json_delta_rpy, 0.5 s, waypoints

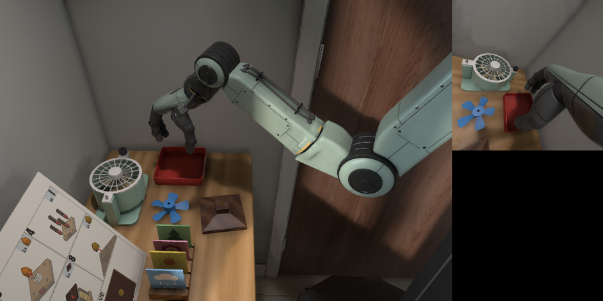R 620 -231 904, 0 1 -100, 82 -57 0, 74, tips 19 10 149, 31 103 150, 8 104 150, -13 48 80. Base. Camera 468 411 1426, 3 -76 -65, -100 -4 0

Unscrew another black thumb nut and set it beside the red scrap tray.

{"arm": {"position": {"x": 47.9, "y": -4.1, "z": 4.9}, "rotation": {"roll": -0.2, "pitch": 0.2, "yaw": -15.0}, "grip": 0.32, "thumb": {"thumb_x": 0.0, "thumb_y": 18.8, "thumb_z": 0.0}, "index": {"index_x": 0.0, "index_y": -19.8, "index_z": 0.1}, "middle": {"middle_x": 0.0, "middle_y": -19.3, "middle_z": 0.1}, "ring": {"ring_x": 0.0, "ring_y": 0.0, "ring_z": 0.1}}}
